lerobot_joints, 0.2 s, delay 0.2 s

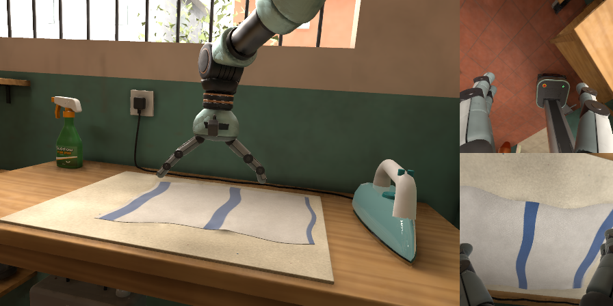R joints -16 41 85 43 -70 -63, 319 -481 81, 0 1 -100, 51 86 1, 126, tips 0 -101 126, 12 102 129, -12 102 129. L joints 24 0 77 0 -101 90, 545 237 203, 0 0 -100, 0 -100 0, 126, tips 0 75 145, 12 -74 147, -12 -74 147. Torso joints 924. Camera -226 -174 249, 83 -53 -17, -52 -85 7
{"right_j1.pos": -16.3, "right_j2.pos": 40.7, "right_j3.pos": 85.0, "right_j4.pos": 42.6, "right_j5.pos": -69.8, "right_j6.pos": -62.8, "right_grip.pos": 100, "right_thumb_x.pos": 0.0, "right_thumb_y.pos": -101.2, "right_thumb_z.pos": 125.8, "right_index_x.pos": 11.5, "right_index_y.pos": 102.1, "right_index_z.pos": 128.7, "right_middle_x.pos": -11.5, "right_middle_y.pos": 102.1, "right_middle_z.pos": 128.7, "left_j1.pos": 24.0, "left_j2.pos": 0.0, "left_j3.pos": 77.2, "left_j4.pos": -0.1, "left_j5.pos": -101.1, "left_j6.pos": 90.0, "left_grip.pos": 100, "left_thumb_x.pos": 0.0, "left_thumb_y.pos": 75.2, "left_thumb_z.pos": 145.4, "left_index_x.pos": 11.5, "left_index_y.pos": -74.1, "left_index_z.pos": 146.5, "left_middle_x.pos": -11.5, "left_middle_y.pos": -74.1, "left_middle_z.pos": 146.5, "t1.pos": 923.7}

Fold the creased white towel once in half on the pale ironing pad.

{"right_j1.pos": -9.8, "right_j2.pos": 33.1, "right_j3.pos": 70.7, "right_j4.pos": 36.9, "right_j5.pos": -63.7, "right_j6.pos": -61.4, "right_grip.pos": 100, "right_thumb_x.pos": 0.0, "right_thumb_y.pos": -101.6, "right_thumb_z.pos": 125.4, "right_index_x.pos": 11.5, "right_index_y.pos": 102.3, "right_index_z.pos": 128.5, "right_middle_x.pos": -11.5, "right_middle_y.pos": 102.3, "right_middle_z.pos": 128.5, "left_j1.pos": 23.9, "left_j2.pos": -0.1, "left_j3.pos": 77.3, "left_j4.pos": -0.1, "left_j5.pos": -101.2, "left_j6.pos": 90.0, "left_grip.pos": 100, "left_thumb_x.pos": 0.0, "left_thumb_y.pos": 75.2, "left_thumb_z.pos": 145.4, "left_index_x.pos": 11.5, "left_index_y.pos": -74.1, "left_index_z.pos": 146.5, "left_middle_x.pos": -11.5, "left_middle_y.pos": -74.1, "left_middle_z.pos": 146.5, "t1.pos": 923.8}
